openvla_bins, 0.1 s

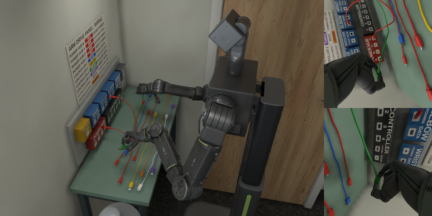R -113 -94 1789, 0 3 100, -100 0 0, 6, tips 14 26 91, 16 51 92, 5 38 53, -9 36 47, -18 35 43. L -183 190 1408, -70 72 -1, 54 51 -67, 6, tips 15 -26 90, 15 -51 91, 5 -38 53, -9 -36 47, -18 -35 43. Base. Camera 1975, 0 -80 -60

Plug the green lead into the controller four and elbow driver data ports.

128 128 128 128 128 128 0 128 125 130 127 132 130 128 128 128 128 128 128 128 129 127 128 128 128 128 128 128 0 127 131 131 127 125 130 128 128 128 128 128 128 128 127 127 128 128 128
